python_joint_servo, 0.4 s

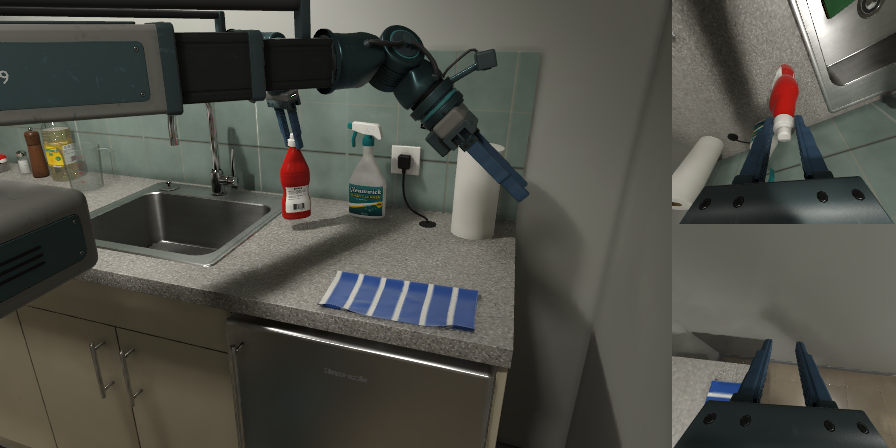R joints 43 73 72 -38 -58 -123, 461 -717 1216, 3 -74 -67, -100 -4 0, 34. L joints -23 227 230 0 -75 0, 899 -187 1145, 23 -11 -97, 39 92 -1, 30. Torso joints 888. Camera -204 -693 1415, 87 31 -38, 33 -94 0
right.servo_j([0.743, 0.073, 0.072, -0.666, -1.019, -2.154])
right.gripper.move(0.034)
left.servo_j([-0.395, 0.227, 0.230, 0.009, -1.310, -0.007])
left.gripper.move(0.030)
torso.move(0.888)

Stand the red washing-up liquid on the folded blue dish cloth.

left.servo_j([-0.482, 0.217, 0.220, 0.002, -1.313, -0.009])
left.gripper.move(0.000)
